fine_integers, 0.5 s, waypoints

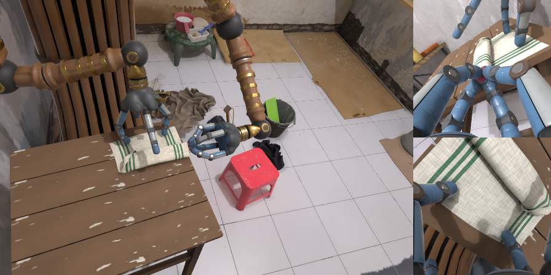R 310 115 737, 41 0 -91, 0 -100 0, 110, tips 0 -64 179, 144 0 159, 0 65 179, -146 0 158. L 401 261 737, 0 -100 0, -98 0 21, 12, tips 0 16 177, 13 0 179, -1 -16 176, -10 0 180. Camera 934 -37 1540, -53 34 -77, 38 91 15
30998,11493,73684,30684,23,6551,10973,0,-6444,17924,14449,16,15901,-13,6489,17895,-14574,5,15772,40115,26064,73719,13025,-10450,10516,1234,0,1556,17684,1265,34,17935,-63,-1638,17625,-964,15,18000

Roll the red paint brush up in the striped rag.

31031,11438,73519,30698,-22,6531,11093,0,-6468,17818,14628,8,15785,-256,6556,17894,-14581,-1,15764,39859,26090,73293,12106,-12008,12082,0,0,-285,16490,-2185,34,15482,37,1101,15781,2483,16,15352
